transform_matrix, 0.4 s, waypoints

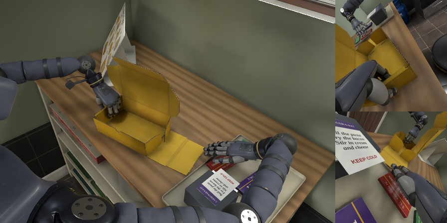R 551 -418 891, 1 13 -99, 4 99 13, 29, tips 55 104 74, 27 143 97, 4 153 103, -18 145 97, -40 121 88. L 557 109 920, 3 7 -100, 14 99 7, 3, tips 15 -35 122, 19 -53 124, 4 -53 123, -12 -53 121, -28 -54 109. Base. Camera -72 -450 1653, 68 31 -66, 44 -90 3
right matrix: -0.999 0.042 0.009 0.551 0.043 0.991 0.128 -0.418 -0.003 0.128 -0.992 0.891; gripper: 0.029; thumb: 0.055 0.104 0.074; index: 0.027 0.143 0.097; middle: 0.004 0.153 0.103; ring: -0.018 0.145 0.097; little: -0.040 0.121 0.088
left matrix: -0.990 0.139 0.025 0.557 0.140 0.988 0.066 0.109 -0.016 0.069 -0.997 0.920; gripper: 0.003; thumb: 0.015 -0.035 0.122; index: 0.019 -0.053 0.124; middle: 0.004 -0.053 0.123; ring: -0.012 -0.053 0.121; little: -0.028 -0.054 0.109
base: 0.000 0.000 0.000

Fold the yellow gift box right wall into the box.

right matrix: -0.999 0.045 0.009 0.552 0.046 0.991 0.127 -0.416 -0.003 0.127 -0.992 0.890; middle: 0.004 0.153 0.102; little: -0.039 0.123 0.085
left matrix: -0.991 0.133 0.016 0.556 0.134 0.989 0.069 0.114 -0.006 0.070 -0.997 0.909; gripper: 0.000; thumb: 0.019 -0.065 0.108; index: 0.020 -0.038 0.117; middle: 0.004 -0.047 0.120; ring: -0.012 -0.050 0.120
base: 0.000 0.000 0.001
